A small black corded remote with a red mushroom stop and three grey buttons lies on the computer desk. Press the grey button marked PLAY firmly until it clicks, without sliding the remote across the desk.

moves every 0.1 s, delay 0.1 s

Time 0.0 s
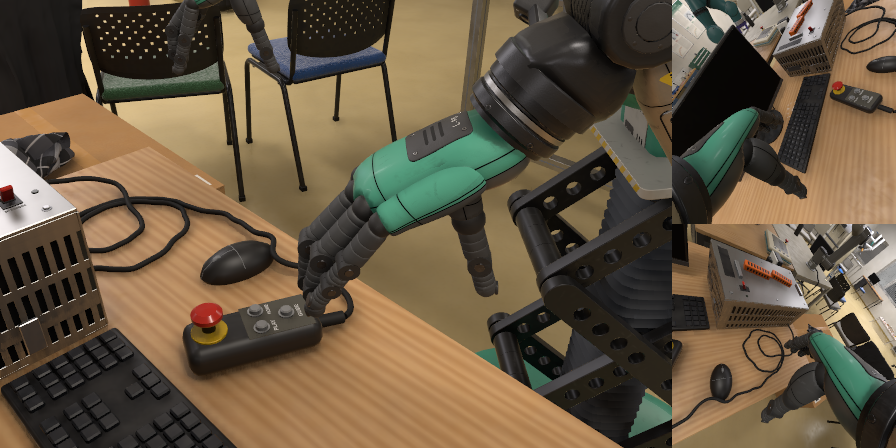C533 R467565445500600500400500504096t515488623i521606624m504606625r487607622l472604602e531529520 L513568339500600500600500496096t515512623i521394624m504394625r487393622l472396602e591583340

hold
Lt507496501i500497499m500499500
Lt537474501i501491496m500491499r500496499
Lt558443487i503475486m500478495r499487495l497496497
Lt550418467i505470479m500461483r497472485l494491493
Lt510412453i505472478m500465479r496469480l490484486
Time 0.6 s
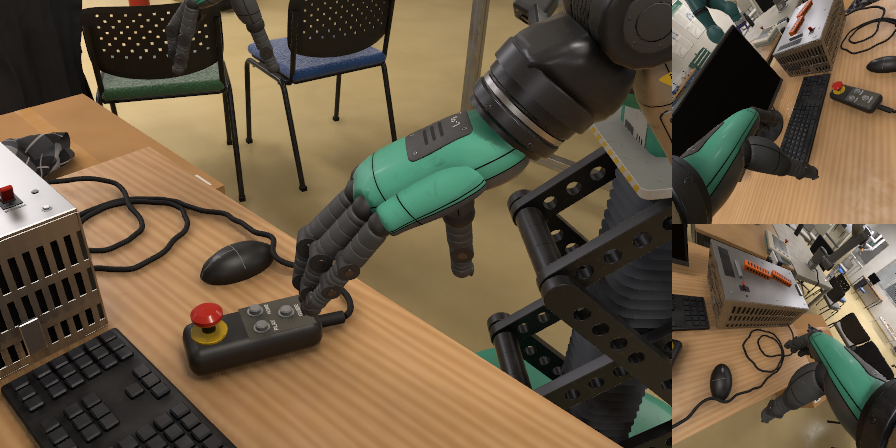C533 R467565445500600500400500504096t515488623i521606624m504606625r487607622l472604602e531529520 L513568339500600500600500496089t552488624i522385620m504383624r487388620l471395602e591583340

Lt485439464i503484485r496479484l491484485
Li501495495m501491491l494492492
Lt488490495i500499499m501499499
Lt494502506i501510509m500523516r501512510l499501501
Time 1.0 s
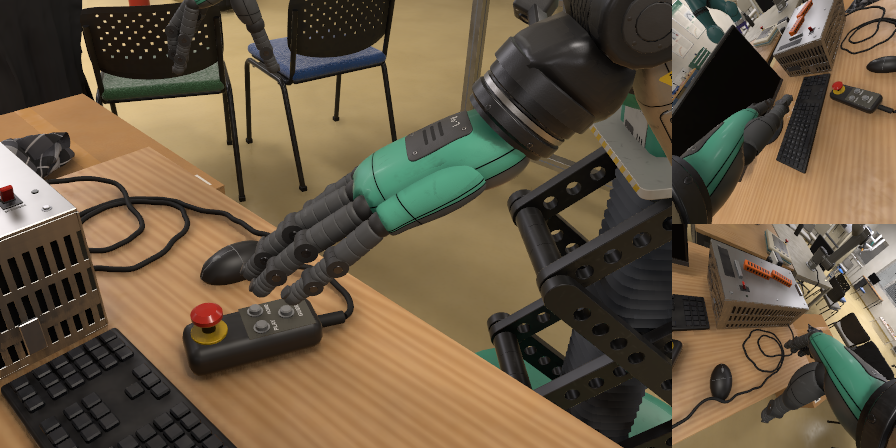C533 R467565445500600500400500504096t515488623i521606624m504606625r487607622l472604602e531529520 L513568339500600500600500496033t563401577i527358599m504348603r483358601l462381590e591583340

Lt491511513i502516513m500581519r504560521l503525513
Lt484517516i502527518m501606480r507598493l512566505
Lt477518511m501581443r506586451l516577471
Lt482510504i501513507r505543440l510551452
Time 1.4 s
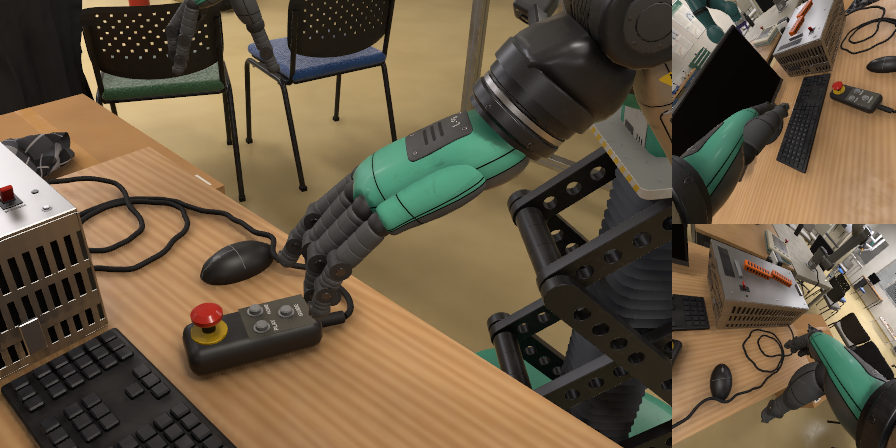C533 R467565445500600500400500504096t515488623i521606624m504606625r487607622l472604602e531529520 L513568339500600500600500496000t550409589i528375614m504428620r485420620l467412605e591583340

Lt491506502i500506503r501507463l507515462
Lt498503502m500499493
Lt500503501r500500496l501499495
L500501501l500499496
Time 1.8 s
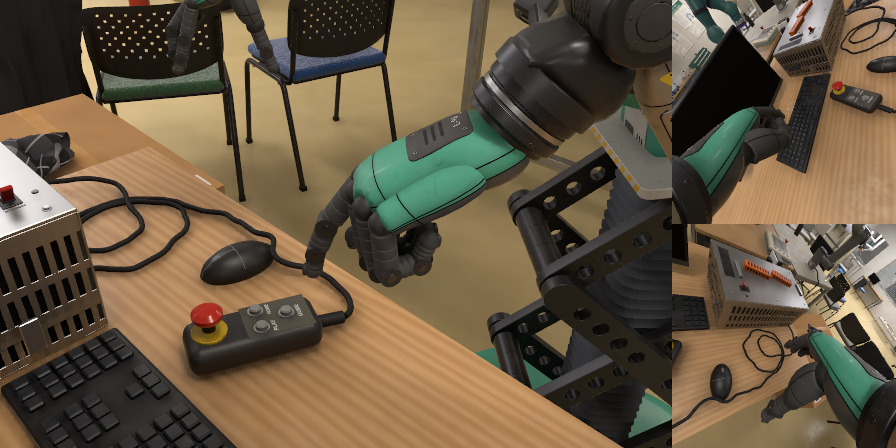C533 R467565445500600500400500504096t515488623i521606624m504606625r487607622l472604602e531529520 L513568339500600500600500496000t533420595i529389621m505460565r490463560l478463558e591583340

L499503503l500499498e505498498
L497507508500500499500l500500499e509495495
L495512513e513493493
L493517518500500499500e515492493
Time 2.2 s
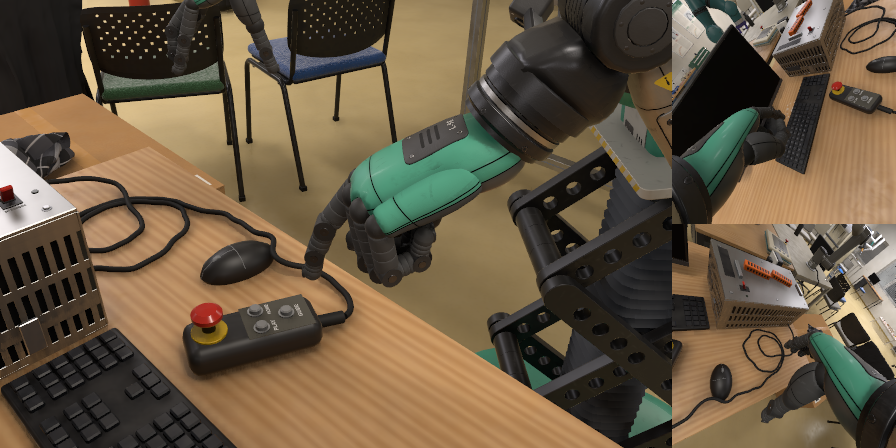C533 R467566445500600500400500504096t515488623i521606624m504606625r487607622l472604602e531529520 L512570341501600500600499496000t533422595i529390621m505459564r490463558l478462555e592582339

L492521521500500498500e512496496
L491524525500500498500
L490527529500500498500
L489529532500500498500
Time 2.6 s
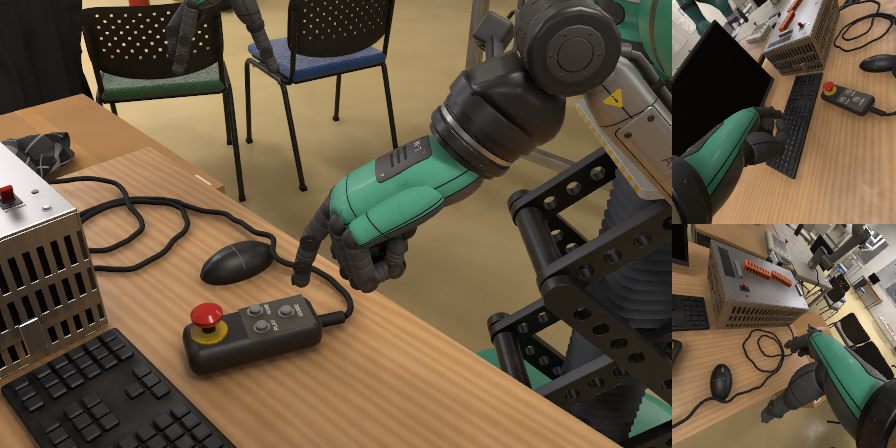C533 R467565445500600500400500504096t515488623i521606624m504606625r487607622l472604602e531529520 L509578349503600500600497496000t533422595i529390621m505459564r490463558l478463555e597581337

L488529532500500497500
L487529533500500497500
L487529534500500497500
L488529535500500498500
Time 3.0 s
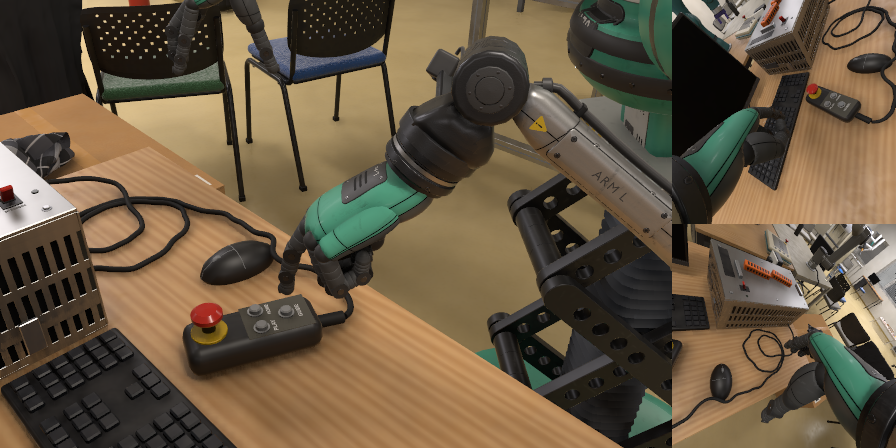C533 R467566445500600500400500504096t515488623i521606624m504606625r487607622l472604602e531529520 L505590362508600499600492496000t533422595i529390621m505459564r490463558l478463555e595581338

L489528534500500498500
L489527531500500498500
L489524527500500498500
L489521522
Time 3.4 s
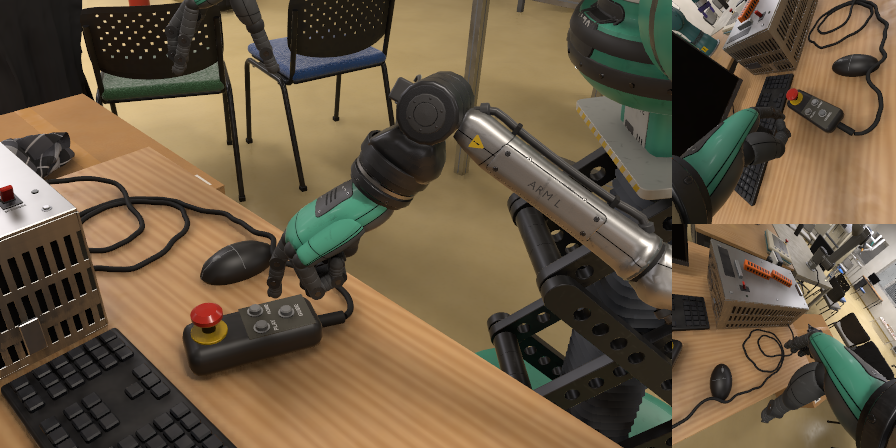C533 R467566445500600500400500504096t515488623i521606624m504606625r487607622l472604602e531529520 L500601375512599499599488497000t533422595i529390621m505459564r490463558l478463555e589583340

L490518518500500499500
L492514513
L494509509
L497504505500500500500
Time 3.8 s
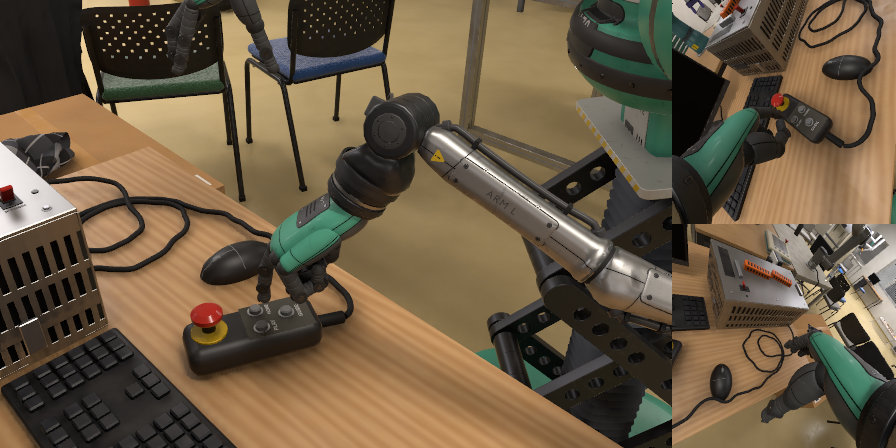C533 R467566445500600500400500504096t515488623i521606624m504606625r487607622l472604602e531529520 L496609383514599498599486497000t533422595i529390621m505459564r490463558l478463555e584586343

hold
L500500500
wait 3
L500502501
L499504501
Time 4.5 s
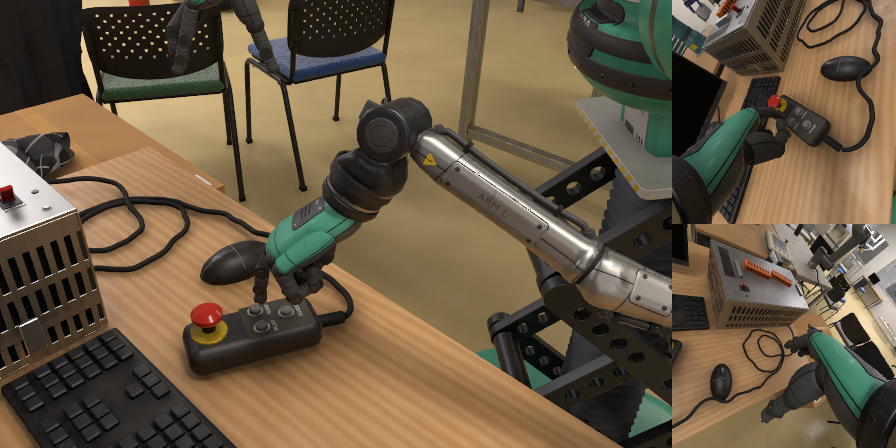C533 R467566445500600500400500504096t515488623i521606624m504606625r487607622l472604602e531529520 L495610384514599498599486497000t533422595i529390621m505459564r490463558l478463555e583586344

L499505501
L499505500
L500506500
L500506500
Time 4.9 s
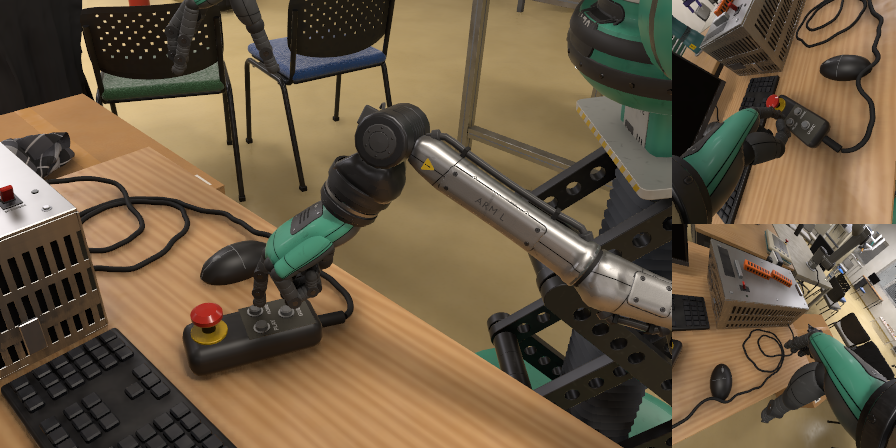C533 R467566445500600500400500504096t515488623i521606624m504606625r487607622l472604602e531529520 L495612384514599498599486497000t533422595i529390621m505459564r490463558l478463555e583587345

L500506500
L499505500
L500505500
L500504500
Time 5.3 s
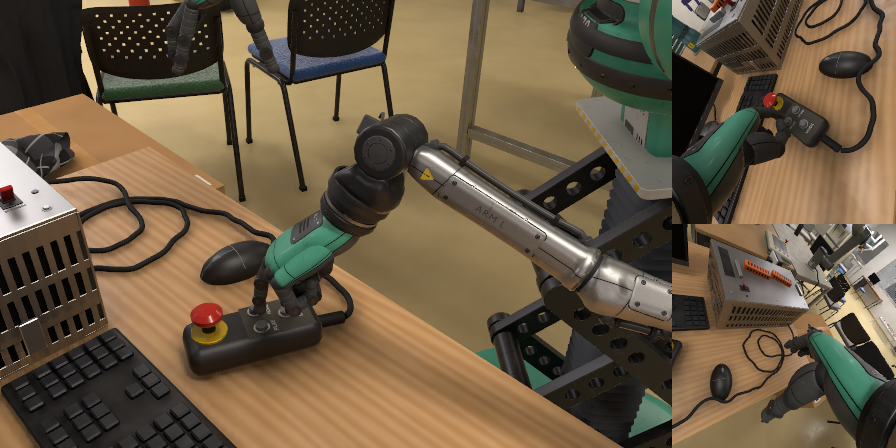C533 R467566445500600500400500504096t515488623i521606624m504606625r487607622l472604602e531529520 L495615384514599498599486497000t533422595i529390621m505459564r490463558l478463555e584587345

L501504500
L501503500
L501503500
L501502499
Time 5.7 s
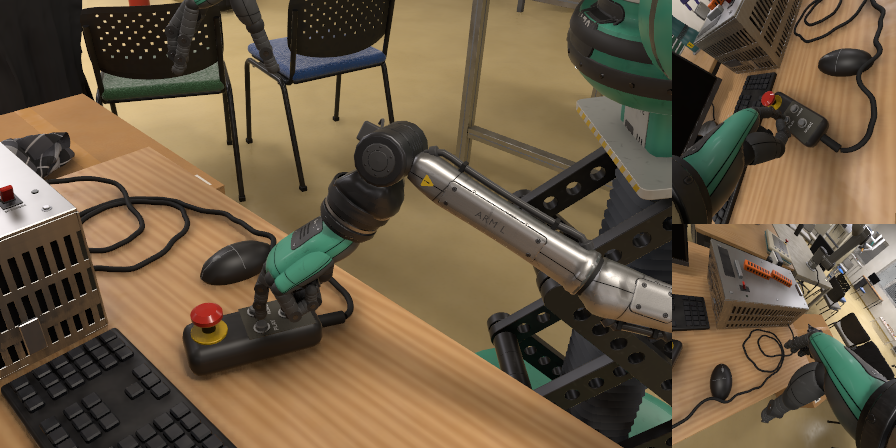C533 R467566445500600500400500504096t515488623i521606624m504606625r487607622l472604602e531529520 L495616384514599498599486497000t533422595i529390621m505459564r490463558l478463555e585588345

L501502499
hold
hold
L500500500
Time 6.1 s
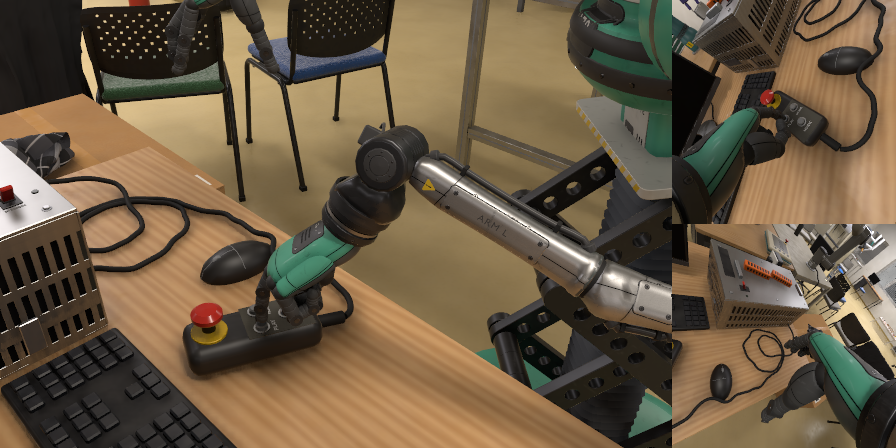C533 R467566445500600500400500504096t515488623i521606624m504606625r487607622l472604602e531529520 L495617384514599498599486497000t533422595i529390621m505459564r490463558l478463555e585588345

L499501500
hold
L500501501
hold
L501501501
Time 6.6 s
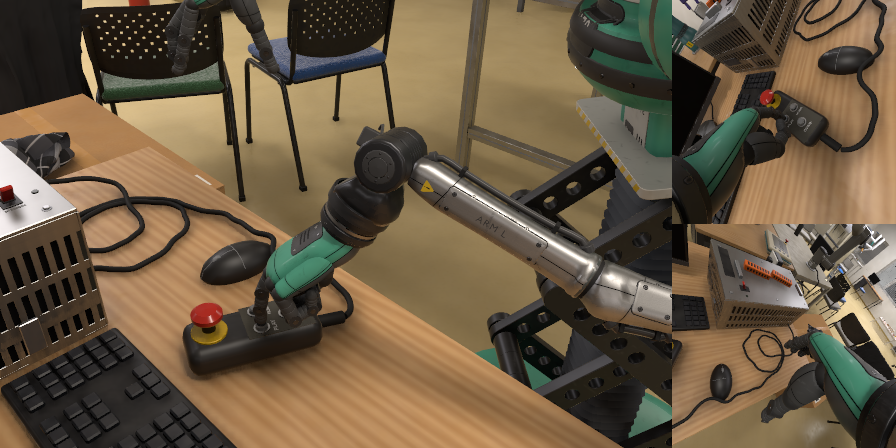C533 R467566445500600500400500504096t515488623i521606624m504606625r487607622l472604602e531529520 L495618384514599498599486497000t533422595i529390621m505459564r490463558l478463555e585588345

L501501500
L501502500
hold
L500502499
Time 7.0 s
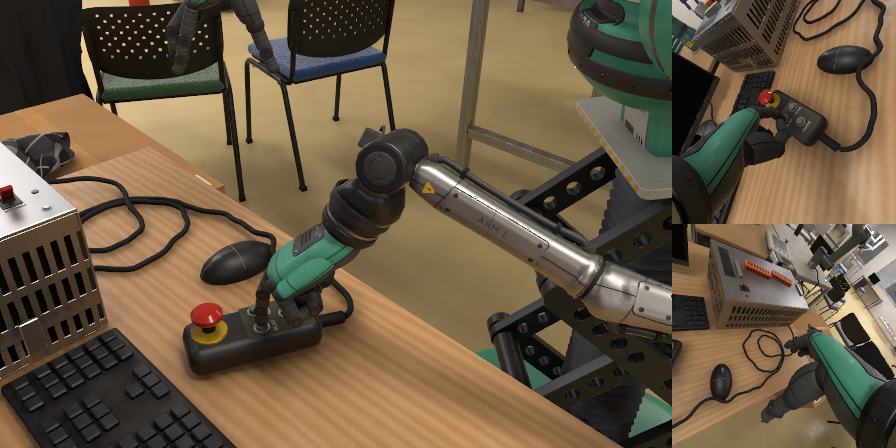C533 R467566445500600500400500504096t515488623i521606624m504606625r487607622l472604602e531529520 L495618384514599499599486497000t533422595i529390621m505459564r490463558l478463555e586588345

Li500501500
L500502500
hold
L501502500
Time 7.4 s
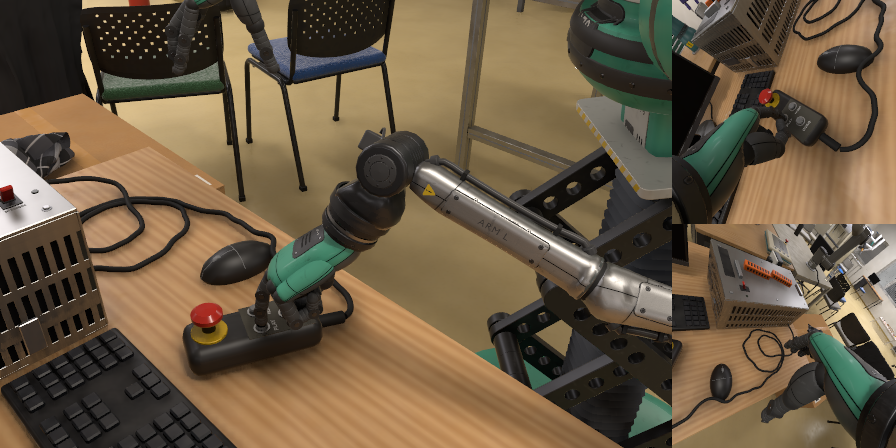C533 R467566445500600500400500504096t515488623i521606624m504606625r487607622l472604602e531529520 L495618384514599499599486497000t533422595i529390621m505459564r490463558l478463555e586588345

L500502499
L500502499
Li500502501
L500503500
hold
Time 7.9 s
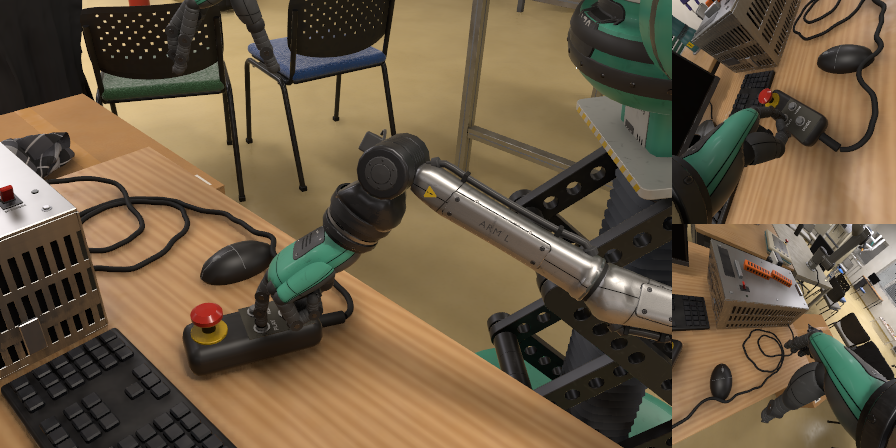C533 R467566445500600500400500504096t515488623i521606624m504606625r487607622l472604602e531529520 L495619384513599499599487497000t533422595i529390621m505459564r490463558l478463555e586588345

L501504500
L501504500i499501501
hold
L500500500500500499500
Li500501500
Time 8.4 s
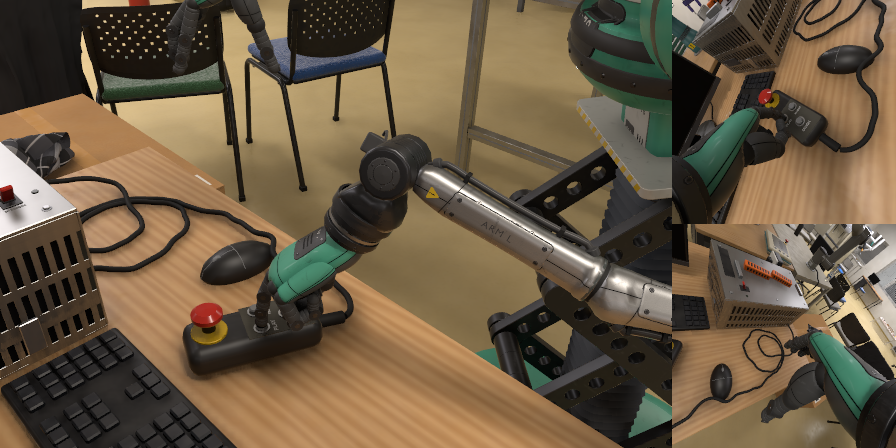C533 R467565445500600500400500504096t515488623i521606624m504606625r487607622l472604602e531529520 L495619384512599499599488497000t533422595i529390622m505459564r490463558l478463555e587588345

Li500501500
hold
hold
hold
L501498500500500498500
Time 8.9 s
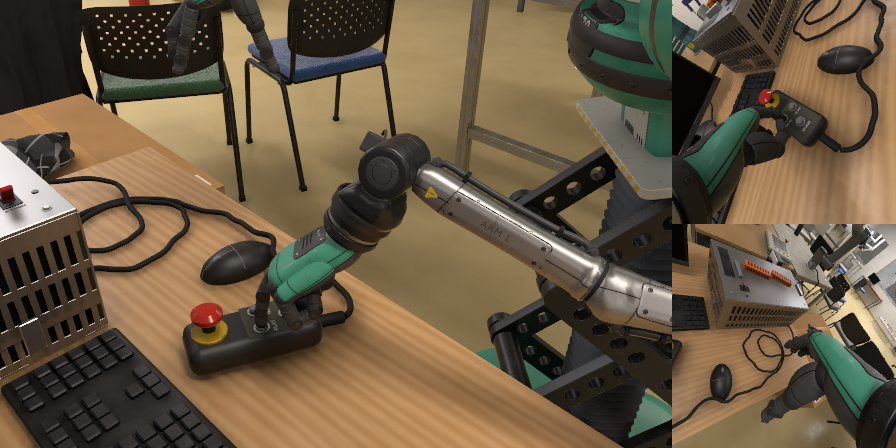C533 R467566445500600500400500504096t515488623i521606624m504606625r487607622l472604602e531529520 L495619384512599499599487497000t533422595i529390621m505459564r490463558l478463555e586588345

L501495500
L500490500
L500484500
L500476499
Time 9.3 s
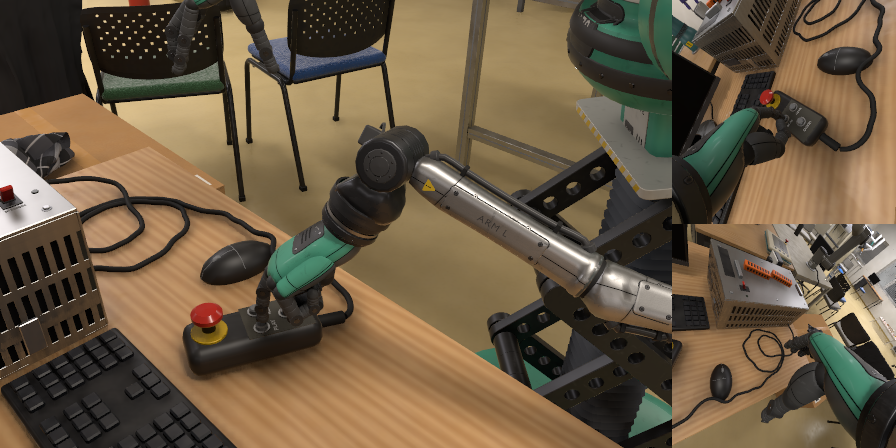C533 R467566445500600500400500504096t515488623i521606624m504606625r487607622l472604602e531529520 L495617384514599499599486497000t533422595i529390621m505459564r490463558l478463555e585588345

L500471499
L500466500i500499500
L501464500
L501464500
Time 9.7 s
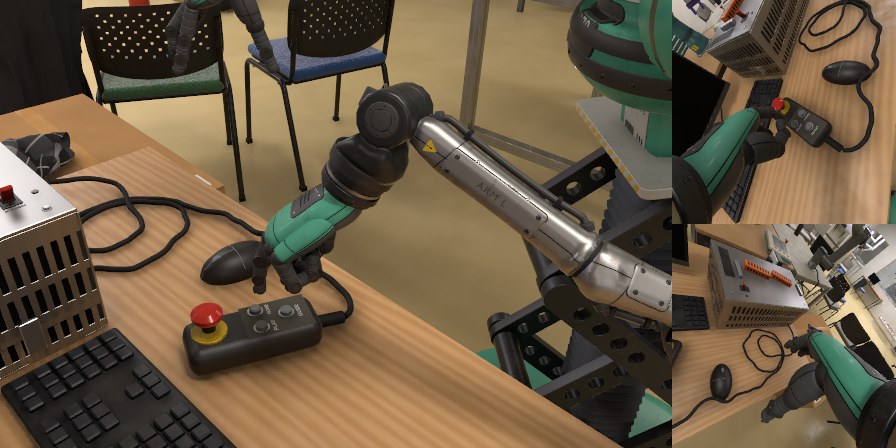C533 R467566445500600500400500504096t515488623i521606624m504606625r487607622l472604602e531529520 L495604384514599499599486497000t533422595i529390622m505459564r490463558l478463555e582586344

L501467500
L501472501
L500478501
L500485500
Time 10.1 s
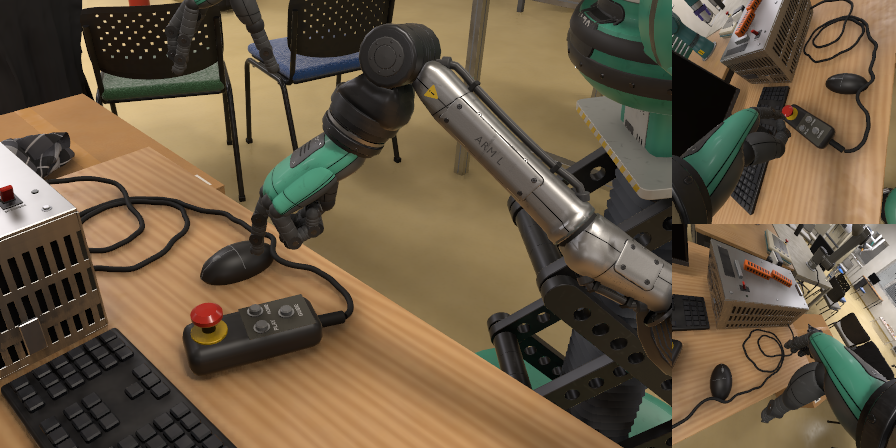C533 R467566445500600500400500504096t515488623i521606624m504606625r487607622l472604602e531529520 L496592384514599499599486497000t533422595i529390622m505459564r490463558l478463555e576583343

L500491500
L500496500
hold
hold
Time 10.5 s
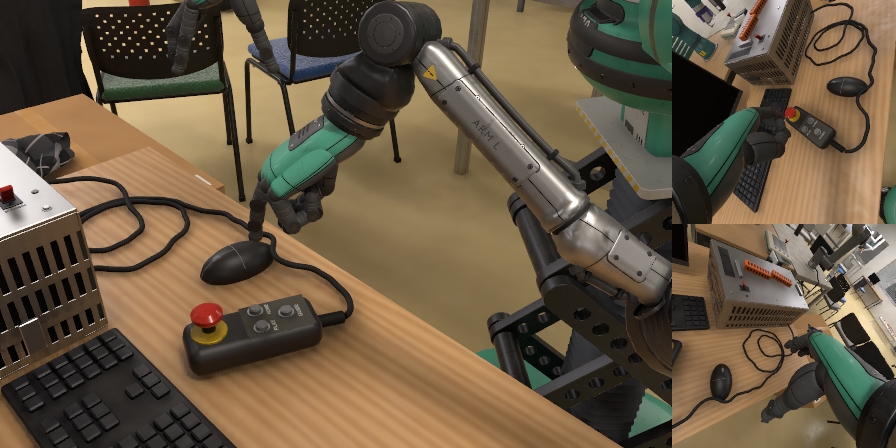C533 R467566445500600500400500504096t515488623i521606624m504606625r487607622l472604602e531529520 L496589384514599499599486497000t533422595i529390622m505459564r490463558l478463555e573582343

hold
Lt500502502
Lt499515515i498501501m500502511r500502504l501501501
Lt493547530i495503502m500490540r499501529l502504514
Lt488573528i493504503m499459557r497473558l500494539
Lt487566514m499436546r497440557l495460551
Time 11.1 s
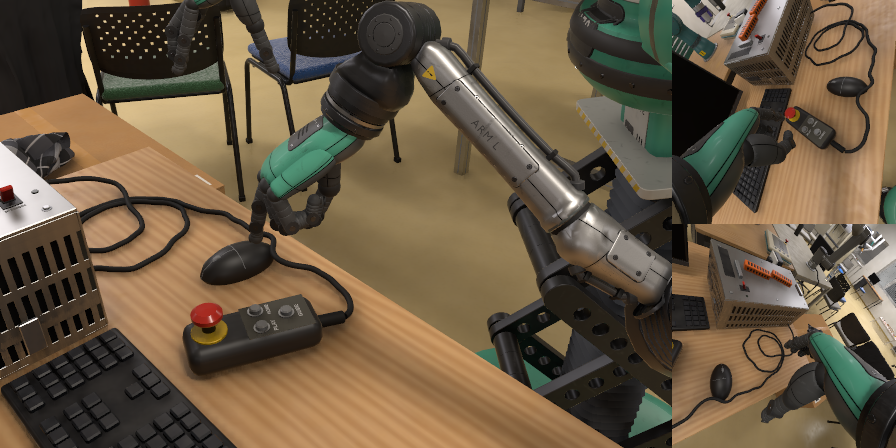C533 R467566445500600500400500504096t515488623i521606624m504606625r487607622l472604602e531529520 L496589384514599499599486497010t530450618i525391623m505459592r490467576l479467563e573582343

Lt488548499m499445521r498432532l491429531
Lt493524495l495440507
Lm500489499r500482498l497471494
Lr500493498l500492496
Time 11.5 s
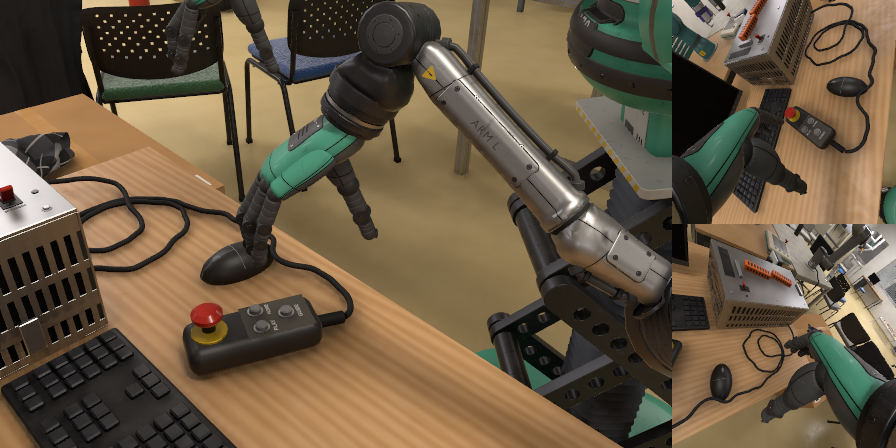C533 R467566445500600500400500504096t515488623i521606624m504606625r487607622l472604602e531529520 L496589384514599499599486496096t517508624i521395625m504398626r487400623l471404606e573582343

hold
Ll500498499
hold
hold
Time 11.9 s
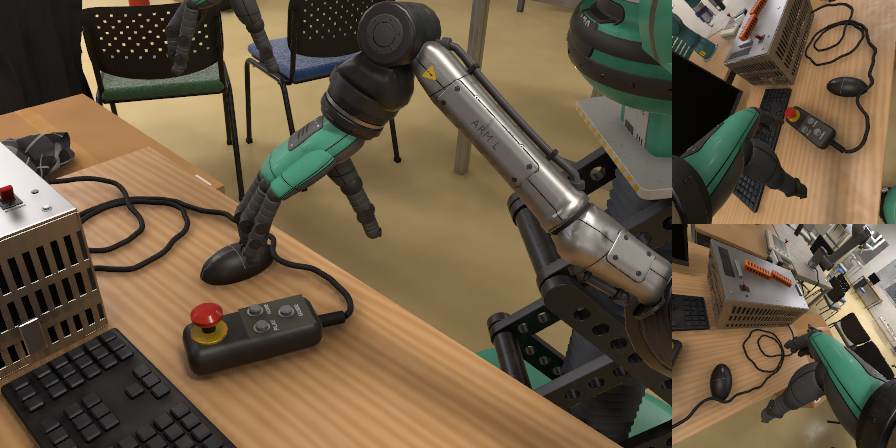C533 R467566445500600500400500504096t515488623i521606624m504606625r487607622l472604602e531529520 L496589384514599499599486497096t516512623i521395625m504394625r487393621l472396602e573582343

hold
hold
hold
hold
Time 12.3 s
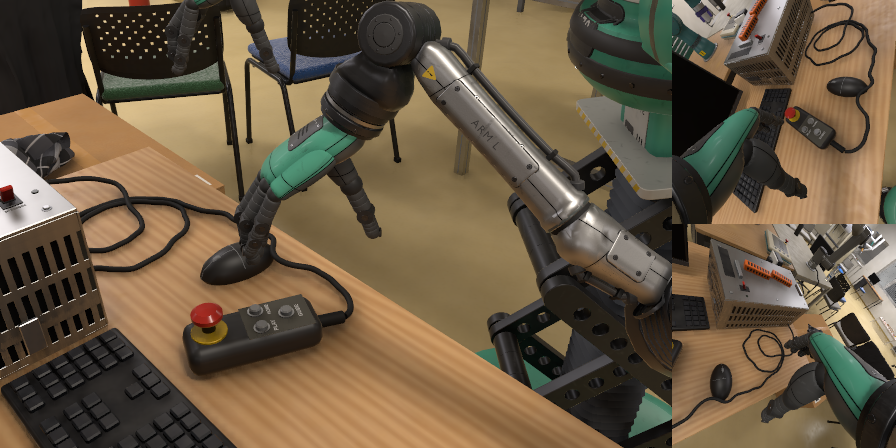C533 R467566445500600500400500504096t515488623i521606624m504606625r487607622l472604602e531529520 L496589384514599499599486497096t516512623i521395625m504394625r487393621l472396602e573582343

done
